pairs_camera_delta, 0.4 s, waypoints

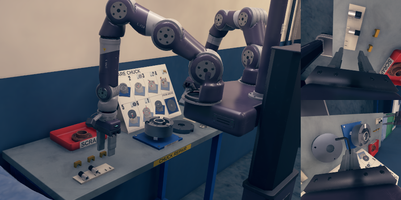R 159 11 1559, -52 80 -29, -42 -54 -73, 5. L -161 180 1164, -7 95 30, -74 -25 62, 47. Base. Camera 616, 7 -95 -30

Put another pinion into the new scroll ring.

R: position x=+0 y=+0 z=+0 rotation rx=-0.1 ry=+0.0 rz=+0.0 grip=-5 | L: position x=-40 y=+44 z=-27 rotation rx=+0.1 ry=-0.1 rz=+0.2 | base forward=+0 left=+0 turn_left=+0.0
